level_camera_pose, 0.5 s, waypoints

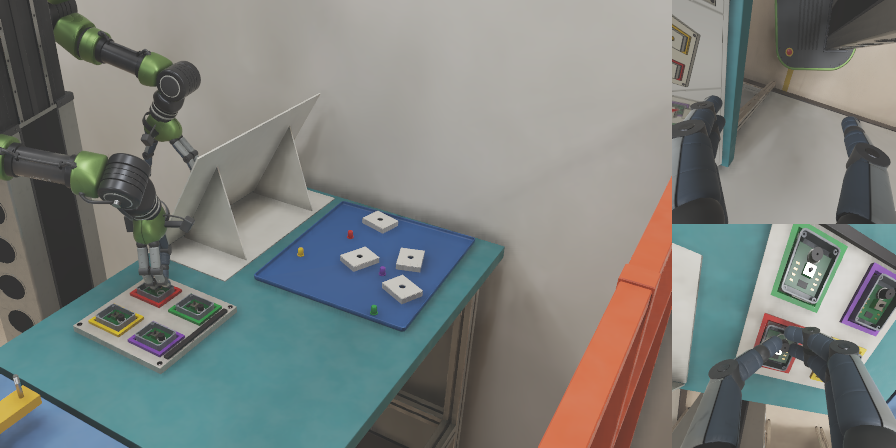R -327 780 1125, 9 99 -12, -10 -11 -99, 4, tips 0 -11 145, 12 9 145, -12 11 147. L -378 750 1516, 12 99 -4, -93 12 35, 126, tips 0 75 145, 12 -74 147, -12 -74 147. Base. Camera 1695, 0 50 86, 100 -1 0
R418695531509599488490489401004t500500500i500500500m500500500 L405688629512599496407512535126t500500500i500500500m500500500 B500500500

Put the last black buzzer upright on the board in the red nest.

R418697532507599487492487401000t500504498m500492497 L406688629
